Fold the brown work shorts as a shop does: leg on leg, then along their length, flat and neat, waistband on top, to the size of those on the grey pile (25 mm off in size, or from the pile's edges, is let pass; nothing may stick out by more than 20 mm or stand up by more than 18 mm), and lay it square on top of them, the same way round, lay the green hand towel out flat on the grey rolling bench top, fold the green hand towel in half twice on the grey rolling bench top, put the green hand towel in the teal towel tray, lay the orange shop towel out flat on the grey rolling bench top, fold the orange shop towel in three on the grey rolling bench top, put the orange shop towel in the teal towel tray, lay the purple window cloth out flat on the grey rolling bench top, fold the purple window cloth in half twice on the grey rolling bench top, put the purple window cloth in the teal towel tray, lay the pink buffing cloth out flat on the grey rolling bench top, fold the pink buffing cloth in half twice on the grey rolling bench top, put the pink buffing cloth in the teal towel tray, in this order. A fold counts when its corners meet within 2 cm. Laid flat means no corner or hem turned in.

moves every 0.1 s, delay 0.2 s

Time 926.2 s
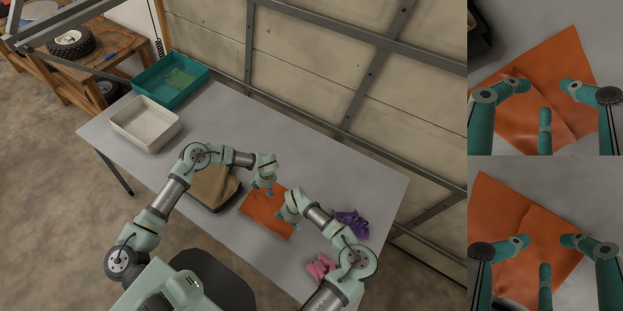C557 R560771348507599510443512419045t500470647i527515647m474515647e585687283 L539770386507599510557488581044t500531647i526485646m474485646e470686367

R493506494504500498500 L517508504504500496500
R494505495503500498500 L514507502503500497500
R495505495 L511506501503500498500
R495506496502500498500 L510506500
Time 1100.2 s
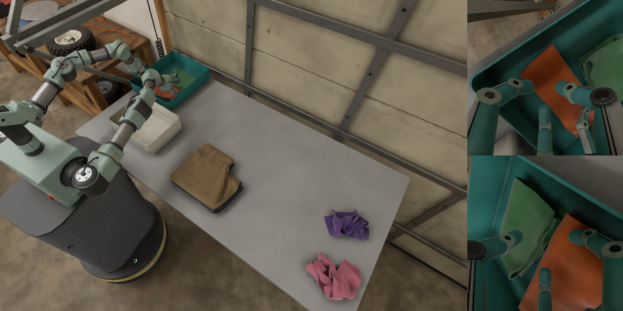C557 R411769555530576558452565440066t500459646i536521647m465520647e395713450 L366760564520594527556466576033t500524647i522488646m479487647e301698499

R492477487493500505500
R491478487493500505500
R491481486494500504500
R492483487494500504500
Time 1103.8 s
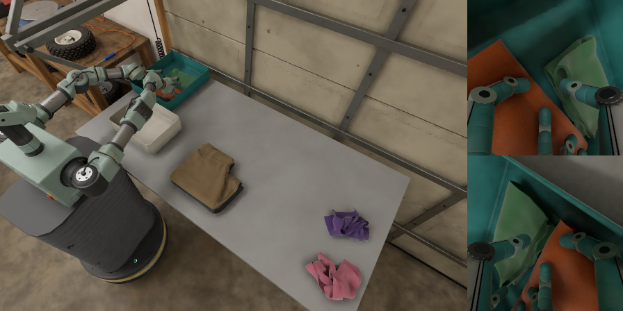C557 R414776555535573559455569442044t500470646i526515647m474515647e395717450 L387778573539575553544434561044t500530647i526485646m474485647e310716498

hold
Li500499501
hold
hold
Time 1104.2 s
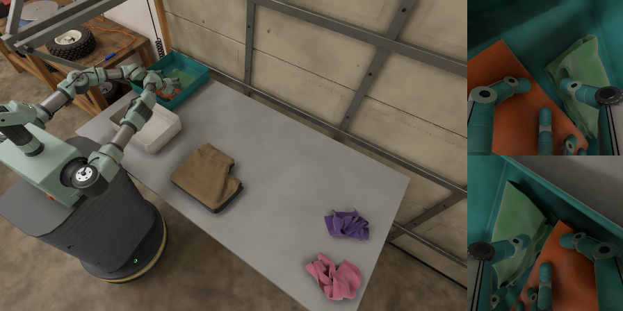C557 R414776555535573559455569442044t500470646i526515647m474515647e394718450 L387778573539575553544434561044t500530647i526486646m474485647e310716498

hold
R497499495499500500500 Li501498501
R496499493498500501500
R493499491496501502500
R493499489494501503500
R491499488493501504500 Li501497501
R491499486492500504500
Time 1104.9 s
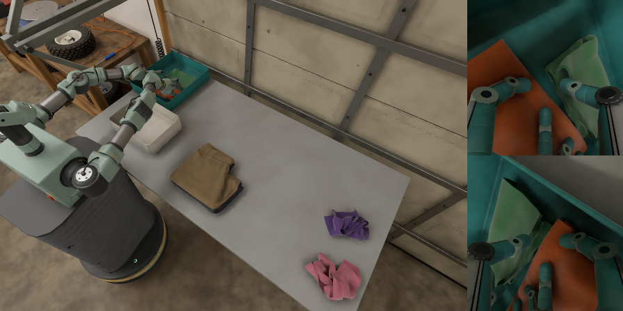C557 R412777553534576556454565440044t500470646i526515647m474515647e394717450 L387778573539575553544434561044t500530647i526486647m474485647e310716498

R491499486492500504500
R491499485492500504500 Li502497500m500499500
R491499486492500505500
R490499486493500505500
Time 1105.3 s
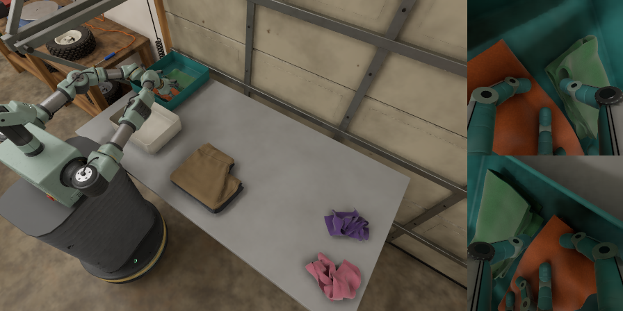C557 R409777549530583548450556434044t500470646i526515647m474515647e393716451 L387778573539575553544434561044t500530647i525486647m474485647e310716498

R490500485493500505500 Lm500499500
R490499485494500504500 Li502497501
R492498486493500504500
R493496488494500504500
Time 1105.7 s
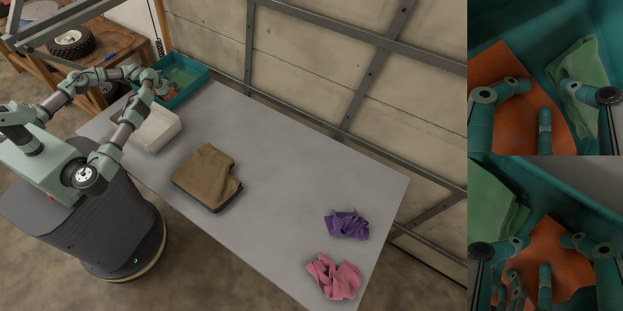C557 R405778544525588540447547429044t500470646i526515647m474515647e393714451 L387778573539575553544434561044t500530647i526485646m474485646e310716498

R495490491495500504500
R498485494 Lm500499500
R500480496
R500478495 Li502497501
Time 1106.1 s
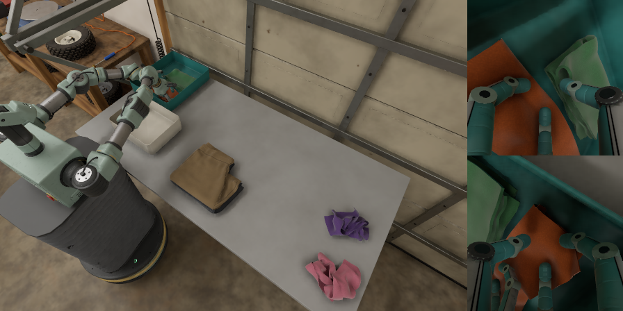C557 R403776542521591534445540426044t500470646i526515647m474515647e392714451 L387778573539575553544434561044t500530647i526485646m474485646e310716498

R501476495502500501500
R502475496
R502476497502500500500
R501478499502499500500 L499500497
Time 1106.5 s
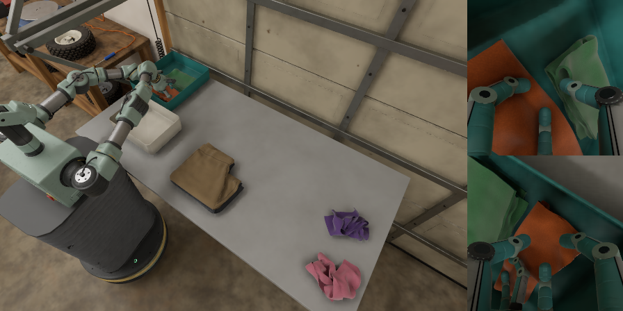C557 R404767542520591535445541427044t500470646i526515647m474515647e394707450 L387778573539575553544434561044t500530647i526485646m474485646e310716498

R500482499
R500486499 Lm499499501
R500491498501500500500
Li502496502
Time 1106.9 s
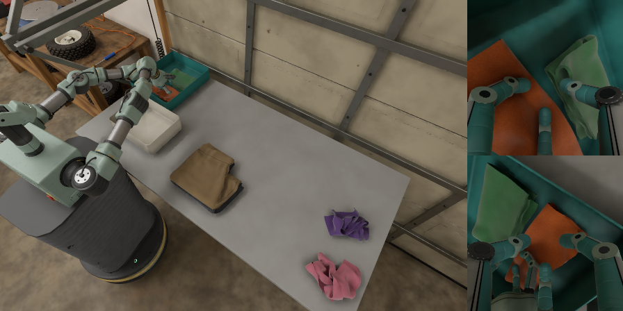C557 R404761543520591537446542427044t500470646i526515647m474515647e394704450 L387778573539575553544434561044t500530647i526485646m474485646e310716498

hold
hold
hold
R500496498 L499494497i502496501
R500493499 L499487497
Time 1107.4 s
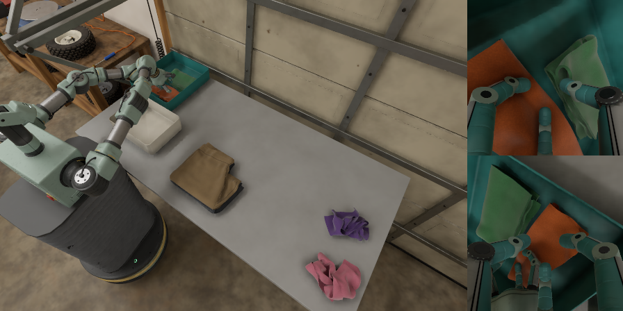C557 R404760543520590538446542427044t500470646i526515647m474515647e394703449 L387778573539575553544434561044t500530647i526485647m474485647e310716498

R501489500 L500478497
R501486500 L499471497500500501500i500500499
R501485500502500499500 L498465497499501502500i499503499m500501500
R501485499503500499500 L496461498497501502500m500501499
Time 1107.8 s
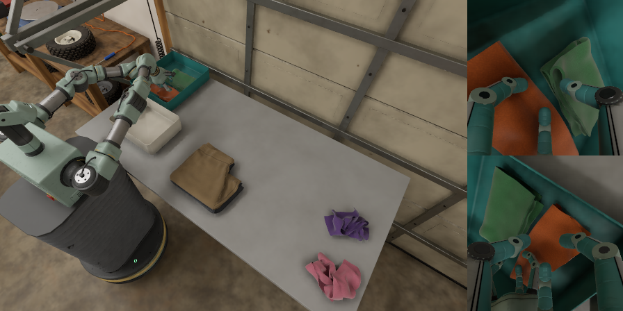C557 R405757544520591538446542427044t500470646i526515647m474515647e390704451 L387772573538575553544434561047t500530647i528482648m474484647e309712498

R502485500504500499500 L493460499497501502500
R502487500504500499500 L491461499497500503500
R500489501504500499500 L489464499497500503500
R499491500504500499500 L489469498497500503500
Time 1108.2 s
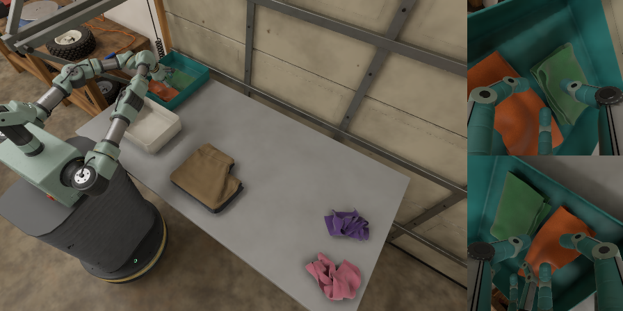C557 R405752546521589541446545429044t500470646i526515647m474515647e388703451 L385759573537578550546438563045t500530647i527484647m474485646e309704498

R499493500503500499500 L490475497
R499495499502500499500 L492481497498500501500
L495488497
hold
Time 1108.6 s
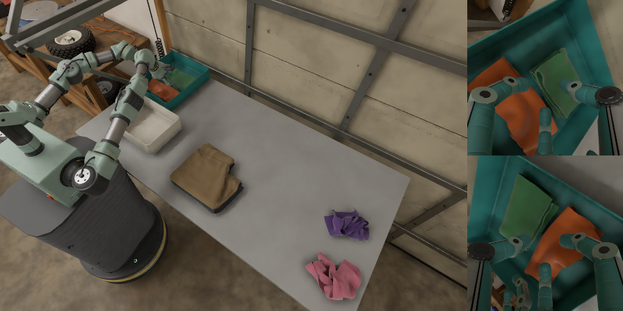C557 R405749548522587544447549431044t500470646i526515647m474515647e388702451 L382749573535581548548441565045t500530647i527485647m474485646e308699497

hold
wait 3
L498499497
hold
hold
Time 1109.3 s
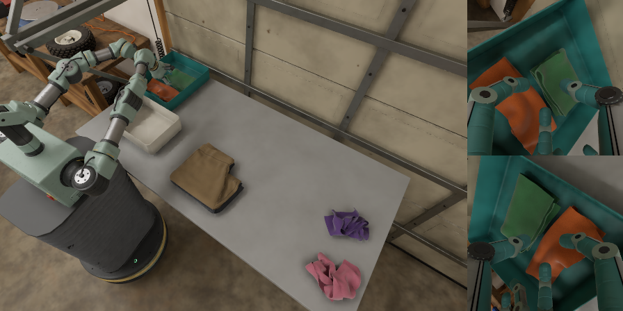C557 R405749548522587544447549431044t500470646i526515647m474515647e387702451 L381748573535581547548442566045t500530647i527485647m474485646e308699497

hold
R497503494 L496502494499500501500
R494507493 L492507491498500502500
R490514491499500501500 L488514488497500503500
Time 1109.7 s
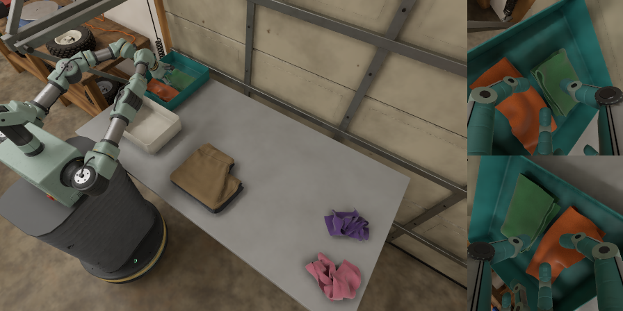C557 R405750548522587544447549431044t500470646i526515647m474515647e388702451 L381749573535581547548442566045t500530647i527485647m474485646e308699497

R487518490498500501500 L486519485496500504500
R486524490 L484525483494500505500
R485527491497500501500 L483528483492500506500
R487531493497500501500 L486531485491500506500
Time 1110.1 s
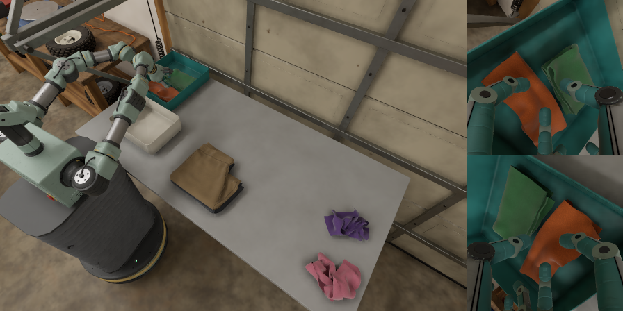C557 R401756546522588543446547430044t500470646i526515647m474515647e392702450 L376756568531585543551448568045t500530647i527485647m474485646e303698499

R489532494497500501500 L490532488491500506500
R494530495498500501500 L494530493494500505500
R497525496 L497526496
R500521496 L498521497
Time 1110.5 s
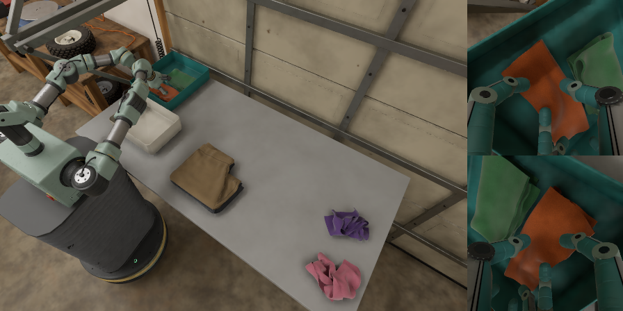C557 R397768545521590539446544428044t500470646i526515647m474515647e391707451 L372768565524591533554459573045t500530647i527485647m474485646e303704500

R499518495 L499518496500500500500
R500514496 L498514497
R500510497 L499510498
R501506497
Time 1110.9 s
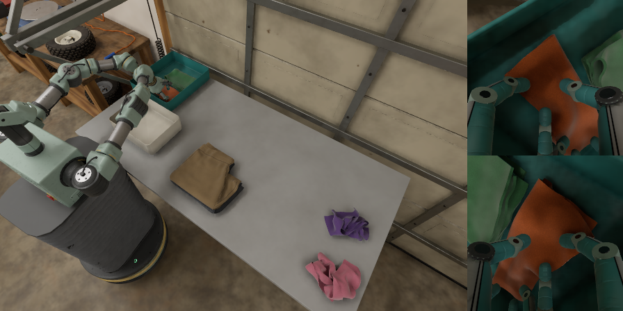C557 R397775545520590539446544428044t500470646i526515647m474515647e391711451 L372775564524592533554460574045t500530647i527485647m474485646e304707500

L500501498
hold
hold
hold
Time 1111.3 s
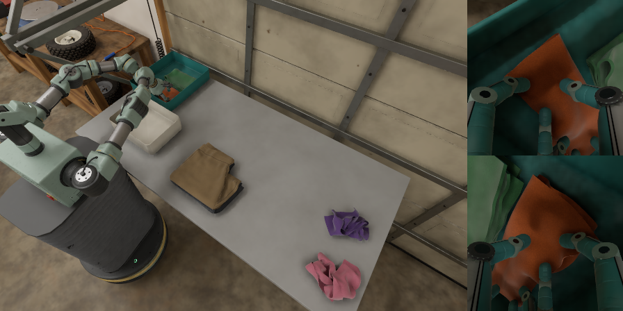C557 R397777545520590539446544428044t500470646i526515647m474515647e391713451 L372777564524592533554460574045t500530647i527485647m474485646e304709500

Ri501501499
L499499497
hold
R499499497i501501500 L499500498
hold
R499500496i500500501
R500500496 L500499497
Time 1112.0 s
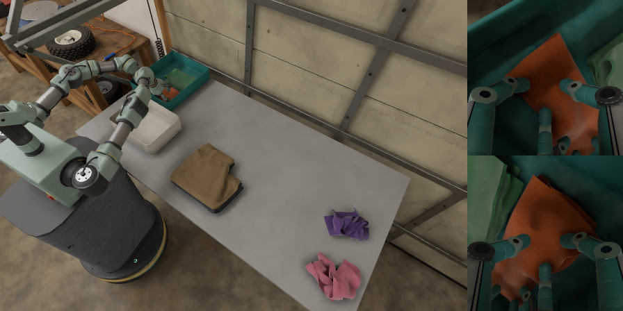C557 R397777545520590539446544428044t500470646i526515646m474515647e390713451 L372777564524592533554460574045t500530647i527485647m474485646e304709500

L499500497
R500500497
hold
hold
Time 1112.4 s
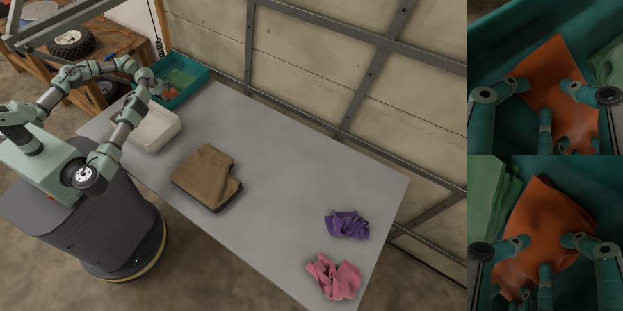C557 R397778545520590539446544428044t500470646i526515647m474515647e391714451 L372778564524592533554460574045t500530647i527485647m474485646e304709500

hold
Ri500501500
hold
R500499496 L500499498
hold
L500500497
R500499497i500501500
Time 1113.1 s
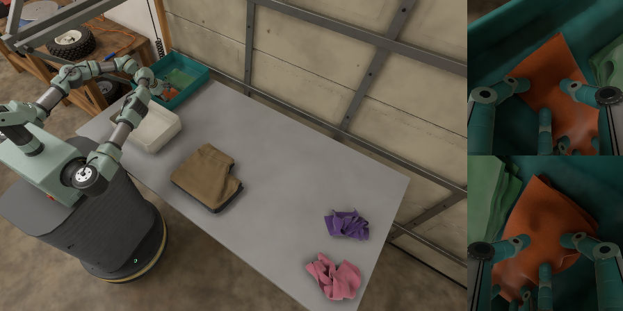C557 R397778545520590539446544428044t500470646i526515647m474515647e391714451 L372778564524592533554460574045t500530647i527485647m474485646e304710500

R500500497 L499500497
L499500498
R500500496
L500500498
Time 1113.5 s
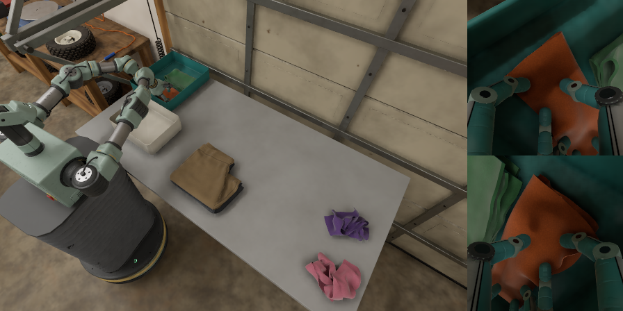C557 R397778545520590539446544428044t500470646i526515646m474515647e390714451 L372779564524591533554460574045t500530647i527485647m474485646e304710500

R502500496 Li499500500
R503499496
R504499495 L499500498
R504499495
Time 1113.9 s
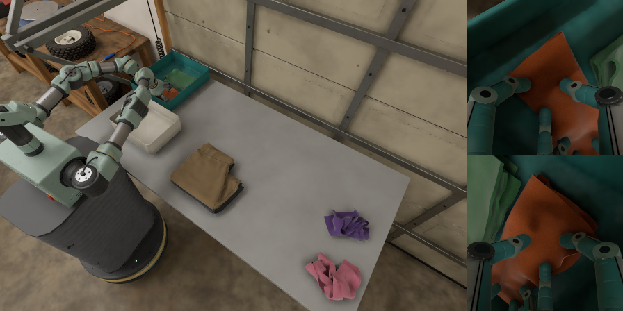C557 R397779545520590539446544428044t500470646i526515646m474515647e391714451 L372779564524592533554460574044t500530647i526485647m474485646e304710500

R504499495 Li500499500
R504499495 L499499498
R504499495i502502501
R504499495 Li501498500
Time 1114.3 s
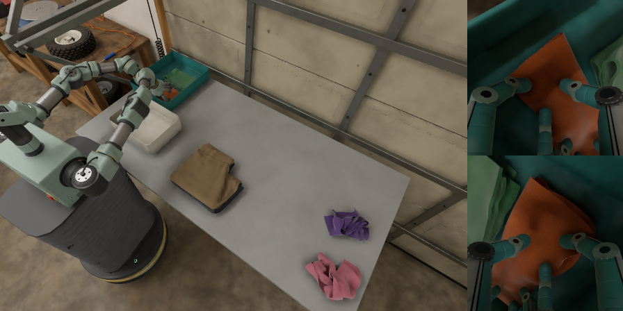C557 R398779544520590539446544428044t500470646i525515646m474515647e393714451 L372779564524592533554460574044t500530647i526486646m474485646e304710500

R505499495
R505499495i503502501 L499499498
R504500495 Li501498501
R503499496i504502502
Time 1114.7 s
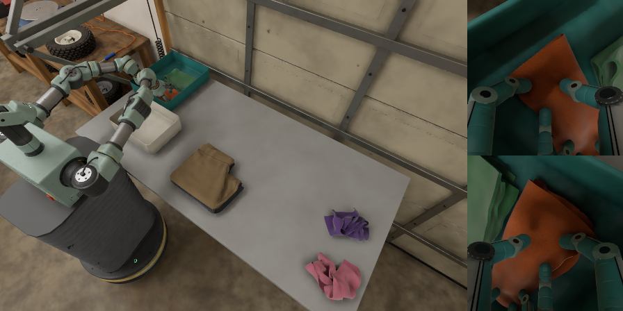C557 R400779543520590539446544428043t500470646i525515646m474515647e395713450 L371779564524592533554460574044t500530647i526486646m473485646e304710500

R502499496 Li502497501m501500501
R502499497
Ri505502501
Lm501499500
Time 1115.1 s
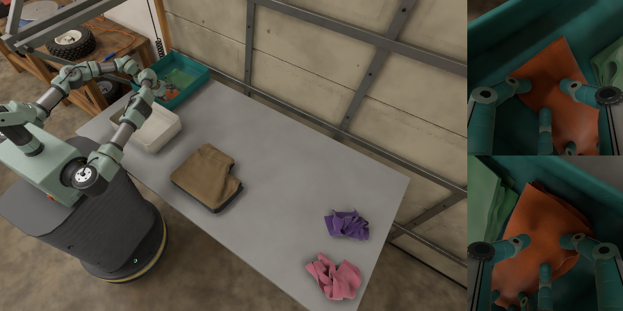C557 R401779543520590539446544428043t500470646i525515647m474515647e396713450 L371779564524592533554460574044t500530647i525485646m473485647e304710500

hold
Ri506502501
R500496498 L499496499
R500491498 L499492499i503498501
R500485498 L499485498
R499480498 L500480497i501500501
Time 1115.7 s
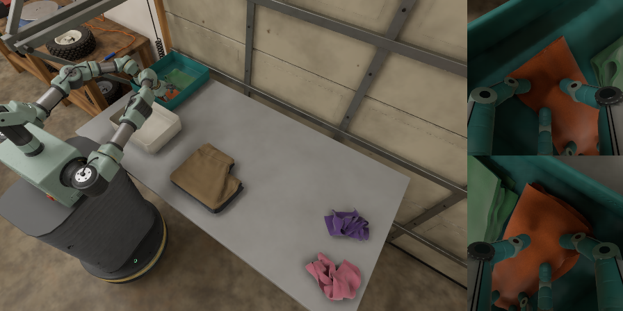C557 R401779543520590539445544428044t500470646i526515646m474515647e396713450 L371779564524592532554460574044t500530647i525485646m474485647e304710500

R499475497i498499500 L500475496i499502500m500501500
R500469498501499499500i497499499 L500472496501500499500
R502462499502500499500i496499499 L501463500503500498500
R504455502504500498500 L503456505505500496500
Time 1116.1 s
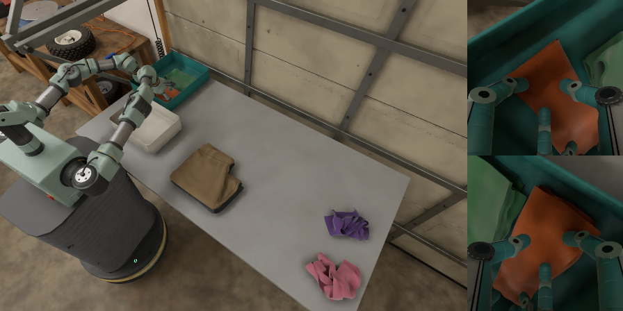C557 R401773543520590539446544428047t500470646i530517647m474515647e396709450 L371773565524592533554460574046t500530647i528483647m474484647e303707500

R505450505505500498500 L507449508506500496500
R506449507505500497500 L509448509506500495500
R507449506505499498500 L508448508506500496500
R508451504506500498500 L504450509506500495500
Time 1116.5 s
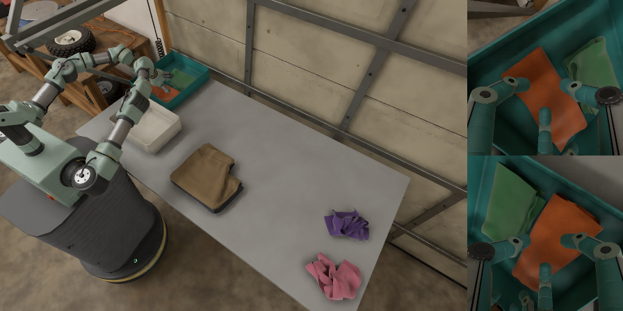C557 R403755545522587543447548430045t500470646i526516646m474515647e394700449 L373756567528588538552453571045t500530647i527485647m474485647e303697499

R510453501506500498500 L501453509506500496500
R510458498506500498500 L500458508505500496500
R510466496504500498500 L498466506505500497500
R508474495504500498500 L496475503504500497500
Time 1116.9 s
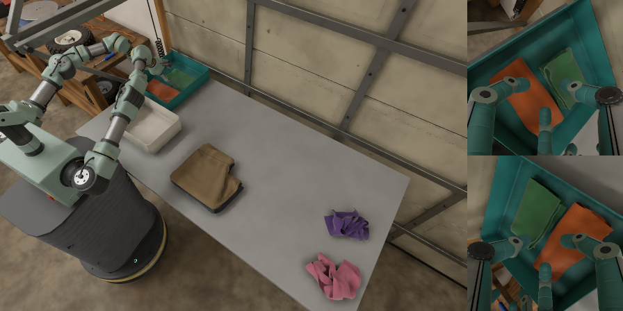C557 R406738548525583549448554434044t500470646i526516646m474515647e392693448 L375739572532584544549445568045t500530647i527485647m474485647e304691497

R504486496 L496485501
hold
hold
L500499497
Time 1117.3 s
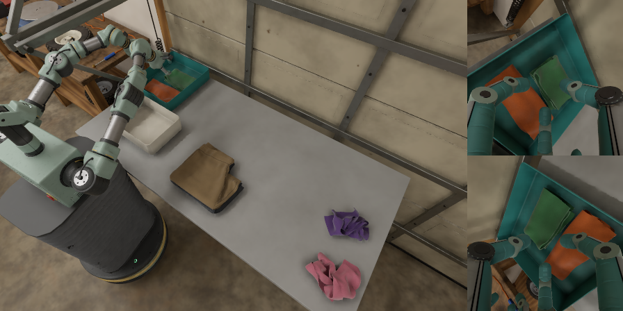C557 R409730548526581553450558436044t500470646i526516646m474515647e394689446 L374731574535581547548441565045t500530647i527485647m474485647e302689497

hold
hold
hold
B500499500
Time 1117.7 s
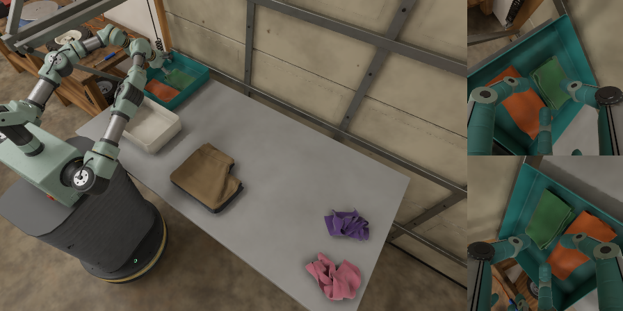C557 R409730548526581553450558436044t500470646i526516646m474515647e394690446 L374730574535581547548441565045t500530647i527485647m474485647e302689496

B500495500
B499490499
B498484498
B498478498
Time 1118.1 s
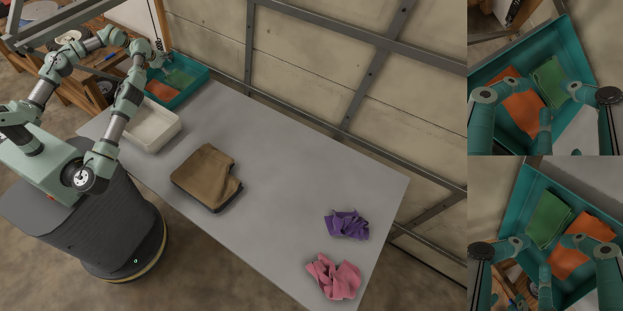C557 R410730548526581552450558436044t500470646i526516646m474515647e395689445 L375730573535581547548441565045t500530647i527485647m474485647e304689495

B498472498
R501499495 B497467497
B496462496
B496457496
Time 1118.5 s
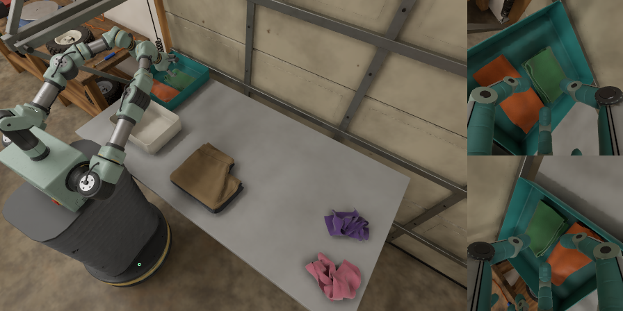C557 R420730540527581552449558436044t500470646i526516646m474515647e405689438 L386730566535581547548441565045t500530647i527485647m474485647e314688489

B496452496
B495448495
B495444495
B494440494
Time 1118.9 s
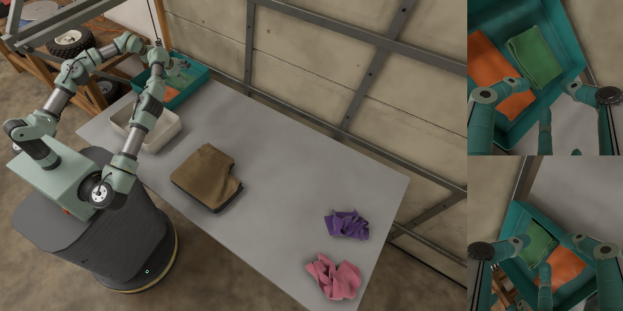C557 R438730528527581552448558437044t500470646i526516646m474515647e422689426 L404730555536581547549441564045t500530647i527485647m474485647e331689479

B494436494
B494433494
B494430494
B493428493
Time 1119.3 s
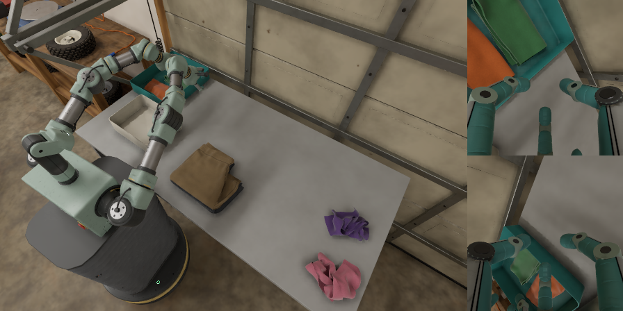C557 R462730512528581552447558438044t500470646i526516646m474515647e444689410 L429730539537581546550441563045t500530647i527485647m474485647e354689464

B493426493
B493424493
B493422493
B492422493
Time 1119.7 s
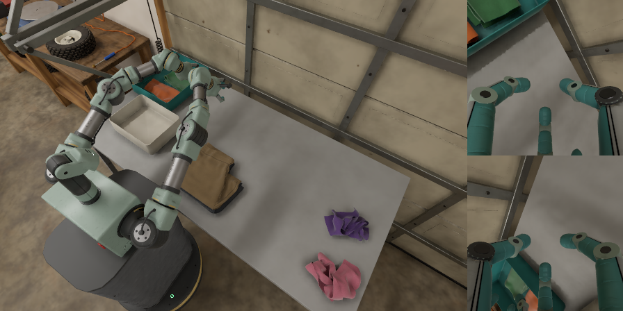C557 R490730492529581551446558439044t500470646i526516646m474515647e469689391 L457730519538581545551441562045t500530647i527485647m474485647e381689446

B492421493
B492421492
B493422493
B493423493
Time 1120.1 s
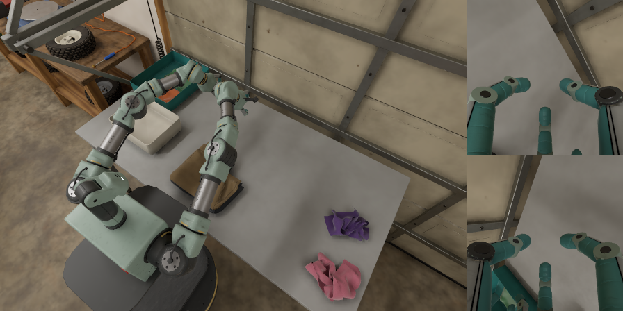C557 R519730470530581550445558440044t500470646i526516646m474515647e496689369 L487730498539581545553441561045t500530647i527485647m474485647e409689427

B493424493
B493426493
B493428493
B493430494
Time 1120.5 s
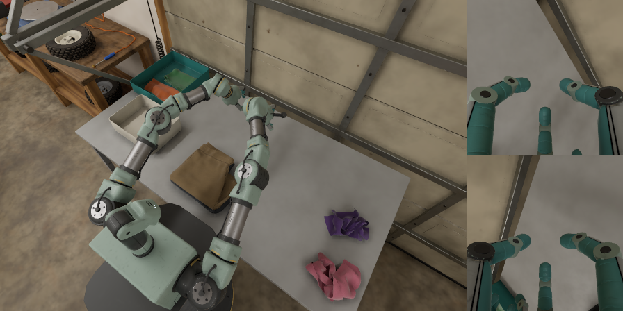C557 R547730448531581550444558441044t500470646i526516646m474515647e522689348 L515730477539581544554441560045t500530647i527485647m474485647e436689407

B494433494
B494436494
B495440494
B495444495
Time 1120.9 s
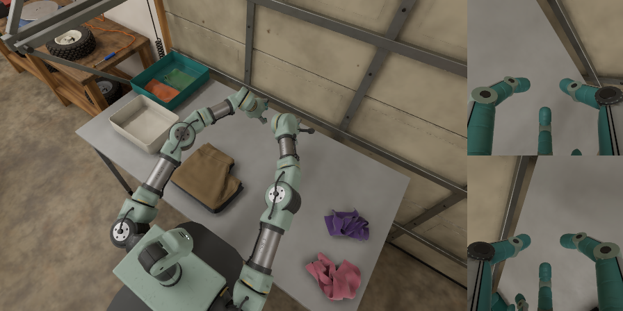C557 R568730430532581550443558442044t500470646i526516646m474515647e539689333 L537730460540581543555441559045t500530647i527485647m474485647e454689393

B495448495
B495453496
B496458496
B497462497
